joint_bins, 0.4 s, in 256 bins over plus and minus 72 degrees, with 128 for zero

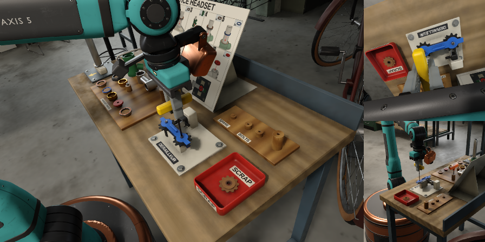R joints -2 -18 117 1 80 -15, 476 17 955, 2 1 -100, -29 96 1, 15. Camera 444 -429 1291, 7 77 -64, 96 -22 -15

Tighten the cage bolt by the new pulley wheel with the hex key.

127 128 128 127 128 198 0
